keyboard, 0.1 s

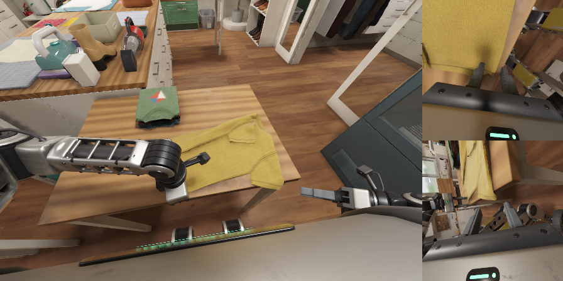R 286 436 116, -81 49 32, 55 82 14, 49. L -91 448 126, 0 100 0, 29 0 -96, 36. Base. Head -8 55. Camera 1267, 0 82 57, 100 0 0

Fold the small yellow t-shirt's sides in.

R> a1 r5 w2 k1 l2 x2
